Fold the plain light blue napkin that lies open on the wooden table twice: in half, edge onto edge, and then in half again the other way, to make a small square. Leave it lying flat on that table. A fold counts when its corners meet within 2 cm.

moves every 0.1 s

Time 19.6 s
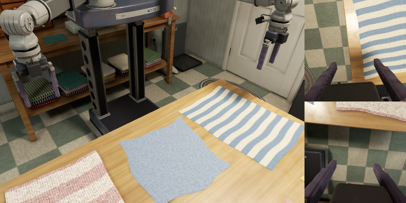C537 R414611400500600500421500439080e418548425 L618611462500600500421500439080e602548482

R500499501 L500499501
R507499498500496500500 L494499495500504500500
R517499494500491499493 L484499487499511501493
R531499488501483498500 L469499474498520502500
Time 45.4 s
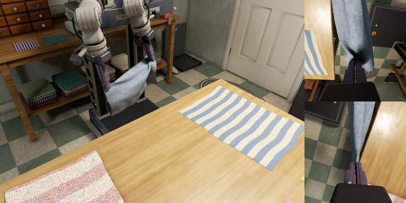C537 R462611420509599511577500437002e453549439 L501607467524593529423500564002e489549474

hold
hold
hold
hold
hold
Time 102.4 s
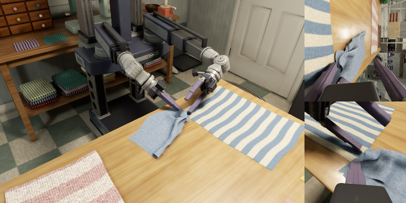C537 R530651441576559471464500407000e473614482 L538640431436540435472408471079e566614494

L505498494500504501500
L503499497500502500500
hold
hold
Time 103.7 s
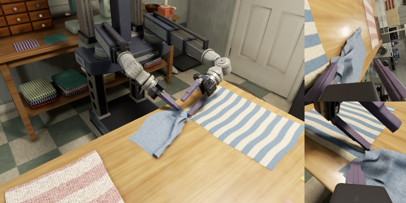C537 R530651441576559471464500407000e473614482 L534640428433540437457410488079e565614490

L492504495501500498500
L497505497502500498500
hold
L500501500
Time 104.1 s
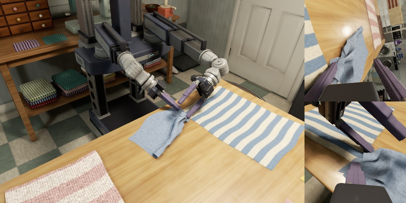C537 R530651441576559471464500407000e473614482 L532641426434543438455412487079e562614488

hold
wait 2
L500500499501500500500
L499501498
hold
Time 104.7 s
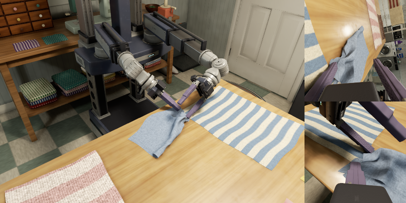C537 R530651441576559471464500407000e473614482 L532642426434543438455412486078e562614487

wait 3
L501499498
L503499496
L504499494
L505499494
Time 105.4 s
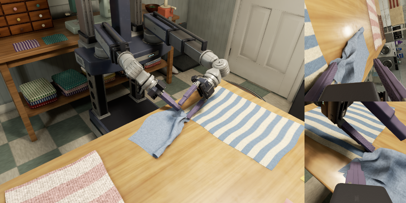C537 R530651441576559471464500407000e473615482 L532642425434543438455412486078e563615486

L505499494
L505500493
L505500494
L504499496
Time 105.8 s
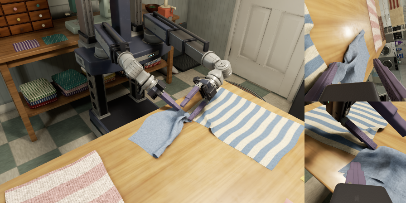C537 R530651441576559471464500407000e473614482 L534642423434544438455412486078e565614484

L502499498
hold
hold
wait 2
L502495499498500501500
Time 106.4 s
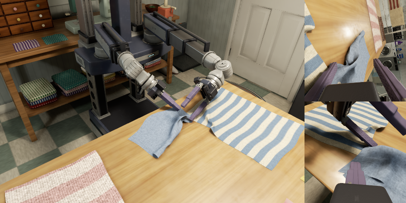C537 R530651441576559471464500407000e473614482 L535642422434543438455412486078e565614483

L505492499497500503500
L508490497497499503500
L508492497497500502500
L506495497498500501500
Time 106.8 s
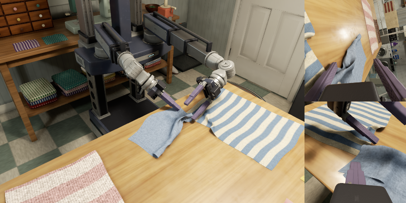C537 R530651441576559471464500407000e473615482 L538639421433539436458410489079e568615483

hold
hold
hold
L499500501501502500500
L499500501501505500500
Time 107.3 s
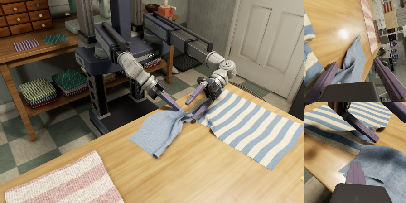C537 R530651441576559471464500407000e473614482 L538639421433538437458410490079e569614483

L499501502501508500500
L499501502502511500500
L498501503502512501500
L498500502502513501500
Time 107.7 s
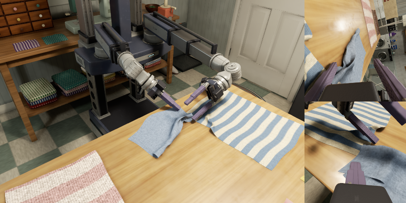C537 R530651441576559471464500407000e473614482 L537639422425539447457410493079e573614477

L498499503501513501500
L498498503500513501500
L497497505500513501500
L496498505500514501500
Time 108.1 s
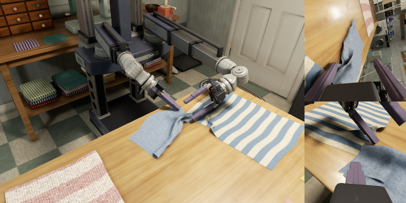C537 R530651441576559471464500407000e473614482 L536639423416539461458409500079e577614469

L494499505500514500500
L492501505500514499500
L489503506501511498500
L488504505501508498500
